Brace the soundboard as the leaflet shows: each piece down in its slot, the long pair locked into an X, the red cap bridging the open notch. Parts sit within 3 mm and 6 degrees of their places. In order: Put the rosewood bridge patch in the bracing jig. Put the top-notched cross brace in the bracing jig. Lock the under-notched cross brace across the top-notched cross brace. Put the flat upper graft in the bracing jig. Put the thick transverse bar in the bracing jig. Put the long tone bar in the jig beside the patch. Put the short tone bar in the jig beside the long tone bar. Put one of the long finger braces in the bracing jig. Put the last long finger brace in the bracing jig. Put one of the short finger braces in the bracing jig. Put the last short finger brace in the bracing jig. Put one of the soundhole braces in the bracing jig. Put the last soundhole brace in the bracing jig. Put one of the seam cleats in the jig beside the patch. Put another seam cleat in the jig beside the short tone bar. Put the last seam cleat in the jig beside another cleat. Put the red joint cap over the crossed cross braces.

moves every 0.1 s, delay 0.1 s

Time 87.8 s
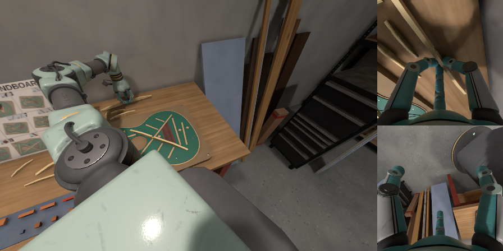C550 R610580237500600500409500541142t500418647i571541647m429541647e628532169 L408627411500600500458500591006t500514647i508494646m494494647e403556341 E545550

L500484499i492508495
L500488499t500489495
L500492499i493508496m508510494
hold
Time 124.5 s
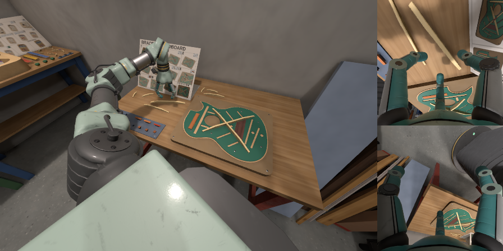C550 R610580237500600500409499541142t500418647i571541647m429541647e628532169 L471616410500600498513502599060t500545647i530482647m471483647e426566357 E545550

L495514504t500487500i495503500m505503500
L499509500t500487500i495503500m504502500
L500506498t500496499i497502499m502501499
L500503498t500497498i492505497m507504497
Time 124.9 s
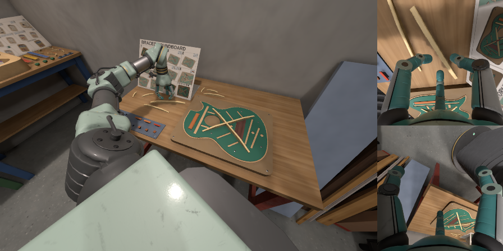C550 R610580237500600500409499541142t500418647i571541647m429541647e628532169 L469621412500600499503501600038t500529647i522487647m478488647e426568356 E545550

Lt500496500i499501500m501500500
Lt500497499i498501499m502501499
Lt500495499i495502498m504503498
Lt500498501i502499501m498499501
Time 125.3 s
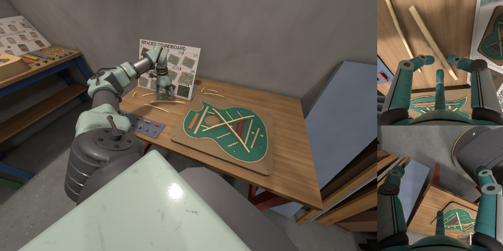C550 R610580237500600500409499541142t500418647i571541647m429541647e628532169 L469622412500600499504501600030t500526646i518489646m482489645e426569356 E545550

Lt500499500i500501500m500500501
Lt500497499i497502499m503502499
Lt500499500i503498501m498498501
L500498498t500500501
hold
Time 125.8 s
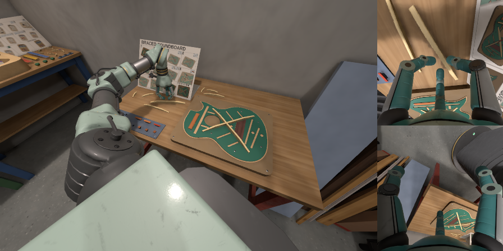C550 R610580237500600500409499541142t500418647i571541647m429541647e628532169 L469622412500600499504501600025t500523645i516491645m484491645e426569356 E545550

hold
L500506497m499500500
L500513497
L500517497
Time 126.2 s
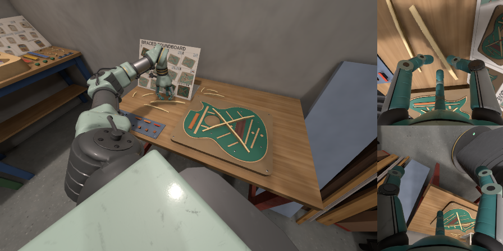C550 R610580237500600500409499541142t500418647i571541647m429541647e628532169 L469622412500600499504501600032t500524647i521488647m480488647e426569356 E545550

L500517498
L500513499
L500508499
L500504499
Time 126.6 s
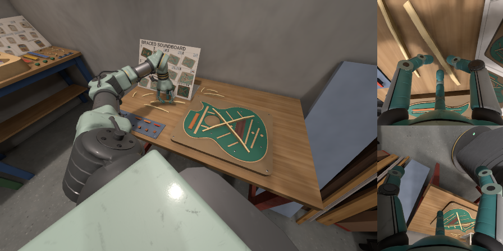C550 R610580237500600500409499541142t500418647i571541647m429541647e628532169 L469628412500600499504501600032t500524647i521488647m480488647e426571356 E545550

L501502498
L501501498
L500500499
hold
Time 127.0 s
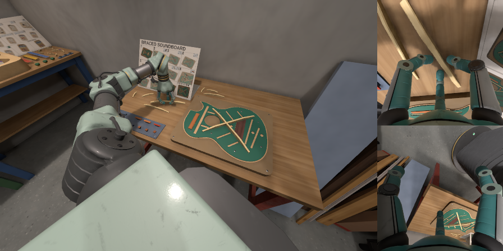C550 R610580237500600500409499541142t500418647i571541647m429541647e628532169 L469630412500600499504501600032t500524647i521488647m480488647e426572356 E545550

hold
hold
Lt500496500i496502500m504502500
Lt500495500
Lt500495500i495503500m504503500
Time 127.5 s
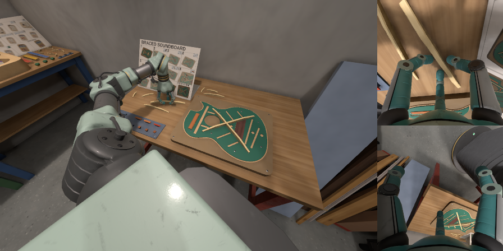C550 R610580237500600500409499541142t500418647i571541647m429541647e628532169 L469630412500600499504501600030t500523647i520488647m480489647e426572356 E545550

Lt500495500i495503500m504503500
Lt500495500i495503500m504503500
Lt500495500i495503500m505503500
Lt500501500i499501500m505503500
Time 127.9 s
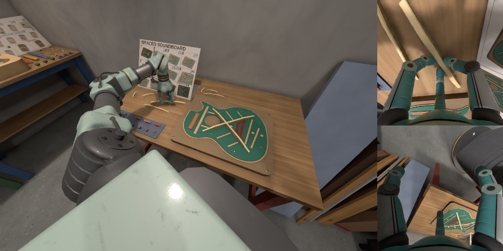C550 R610580237500600500409499541142t500418647i571541647m429541647e628532169 L469630412500600499504501600019t500517647i515491647m485491647e426572356 E545550

L500497498t500501499m506503499
L499495498m506504499
L499491499t500495498i496503498m503502498
L499488499t500491497i492505496m504504497
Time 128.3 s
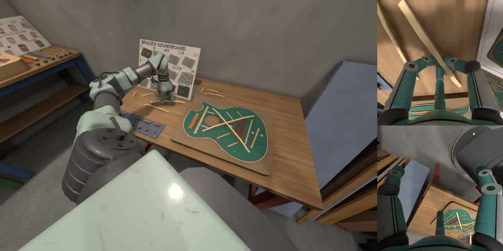C550 R610580237500600500409499541142t500418647i571541647m429541647e628532169 L469629412500600499504501600015t500519647i513492647m490493647e426572356 E545550

L499485499t500488495i489507494m507506494
L500484499i491507495m508508495
L500484499t500489495i495507496m506508495
L500486499t500490496i498507498
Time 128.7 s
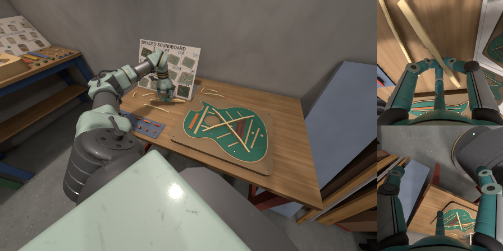C550 R610580237500600500409499541142t500418647i571541647m429541647e628532169 L469625412500600499504501600008t500517647i507493645m493493645e426570356 E545550

L500490499m504508496
Li494506496m507507495
hold
hold
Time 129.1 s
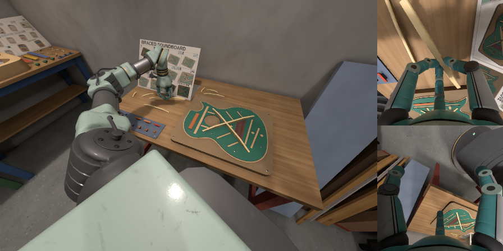C550 R610580237500600500409499541142t500418647i571541647m429541647e628532169 L469622412500600499504501600008t500517647i507494645m493494645e426569356 E545550

L503487496500503500500
L508477492500508500500
L520473484500521501500
L532478475499535501500
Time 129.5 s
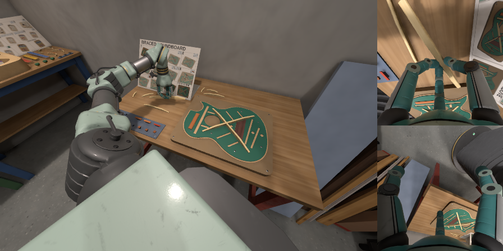C550 R610580237500600500409500541142t500418647i571541647m429541647e628532169 L470619411500600499507501600008t500517647i507494645m494494645e426568356 E545550

L542486470498546501500
L546493467498551501500
L547497465498552502500
L546499463498552502500e524505509
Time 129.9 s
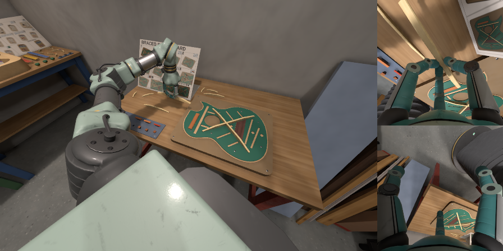C550 R610580237500600500409499541142t500418647i571541647m429541647e628532169 L482614403498600498550502586008t500517647i507494645m494494645e430566359 E545550

L545499462499552502500
L546498462499552502500
L546498462499552502500
L547498462499552502500
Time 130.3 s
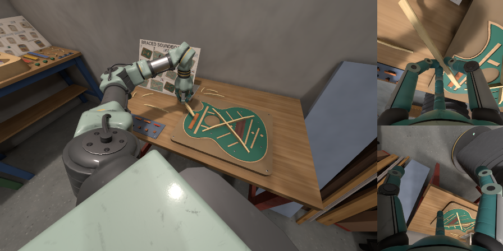C550 R610580237500600500409499541142t500418647i571541647m429541647e628532169 L498614391494600499591505542008t500517647i507494645m494494645e437567362 E545550

L547500463500552502500
L546502465500549502500
L536509473500539501500
L524516482500526501500
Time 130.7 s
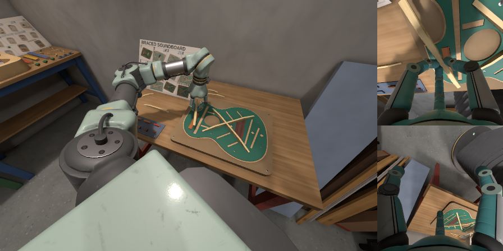C550 R610580237500600500409499541142t500418647i571541647m429541647e628532169 L513614379492600503598508483008t500517647i507494645m494494645e449566365 E545550

L511518490500513500500
L504515495
L501510498
L501506500
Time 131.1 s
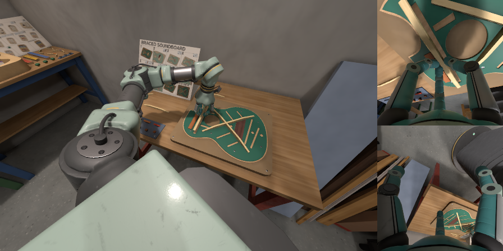C550 R610580237500600500409499541142t500418647i571541647m429541647e627532169 L519620374492600505592509461008t500517647i507494645m494494645e454568366 E545550

L501503500
hold
hold
hold
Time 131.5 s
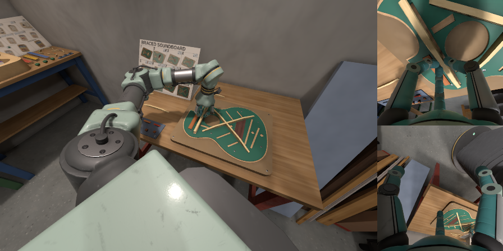C550 R610580237500600500409499541142t500418647i571541647m429541647e627532169 L520622374492600505592509461008t500517647i507494645m494494645e454569365 E545550

hold
hold
L499499500
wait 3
L498502500499500498500
L497505500498500497500
L497506500498500497500
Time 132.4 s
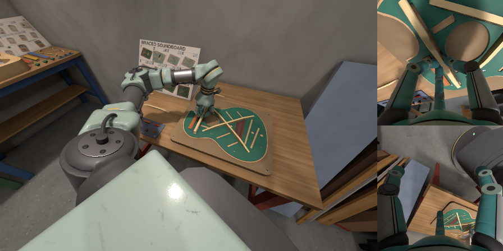C550 R610580237500600500409499541142t500418647i571541647m429541647e627532169 L520622375493600504592508461008t500517647i507494645m494494645e454570365 E545550

L498505500
L500503499
L501501497
L502501497500500499500
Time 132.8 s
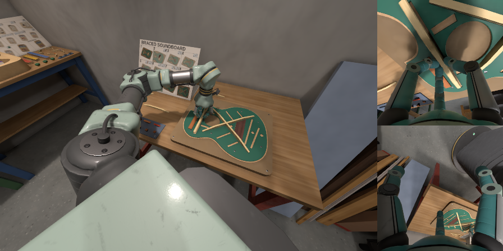C550 R610580237500600500409499541142t500418647i571541647m429541647e628532169 L520624375495600503592505461008t500517647i507494644m494494645e452571365 E545550

L502501496499500498500e503507499
L500501497498500495500
L497501497496500492500
L495501498496500491500
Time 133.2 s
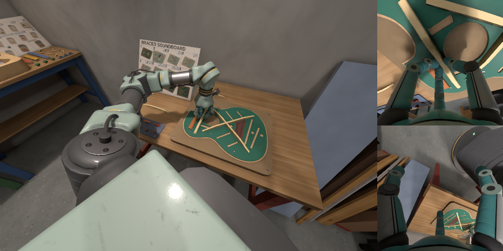C550 R610580237500600500409499541142t500418647i571541647m429541647e627532169 L520624374499600502592502461008t500516647i507493644m494493645e452573364 E545550

L494501497496500492500
L495501496496500494500
L497501495
L499501497
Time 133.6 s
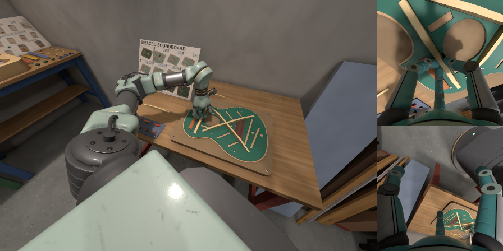C550 R610580237500600500409499541142t500418647i571541647m429541647e628532169 L519625373508600497592492462007t500517647i507493644m494493645e446575363 E545550

L499501498
L499500499
hold
hold
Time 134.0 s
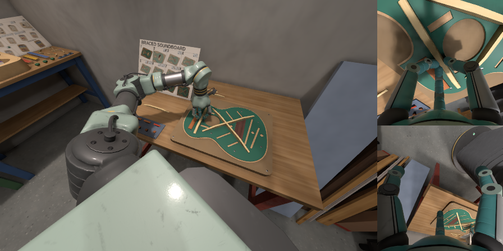C550 R610580237500600500409499541142t500418647i571541647m429541647e628532169 L519625373508600496592491462007t500517647i507493644m494493644e445575362 E545550

hold
L500500499500500501500t500495498i497503498m503503498
Lt500501500i499500500m501500500
Lt500502500i501499500m499499500
Lt500503500i503499500m497499500
L499500499t500503500i504499500m496499500
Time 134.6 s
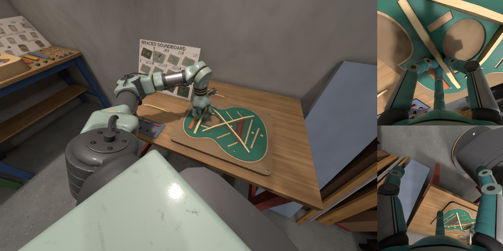C550 R610580237500600500409499541142t500418647i571541647m429541647e628532169 L519625373508600496592491462010t500518647i508492645m494492645e446575363 E545550

Lt500507500i509496501m490496501
L499499499t500504500i512495502m487495502
Li513495502m485495502
Li512496502m487496502
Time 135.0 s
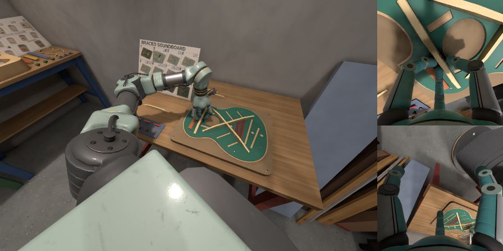C550 R610580237500600500409499541142t500418647i571541647m429541647e628532169 L519625373508600496592492462023t500524647i514490645m487490645e446575363 E545550

Li510497502m489497502
Li508497502m492497502
hold
L499500499i505498502
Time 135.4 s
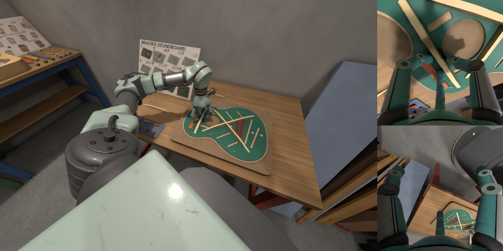C550 R610580237500600500409499541142t500418647i571541647m429541647e628532170 L519625373508600496592492462036t500524647i523487646m476487646e446575363 E545550

L499498499i504498502m497498501
L499495499i503498502m498499501
L499491499i501499502m500500501
L496483499500499500500i499500501m504501500
L491473500500497500500i496502499m505502499
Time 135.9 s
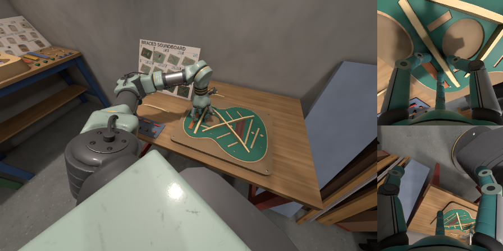C550 R610580237500600500409499541142t500418647i571541647m429541647e628532169 L519624373507600496592492462040t500524647i526486648m474486647e446574363 E545550

L477470506500487500500i495502498m505502499
L457475515500473501500
L440484522500460502500
L431492525500453503500
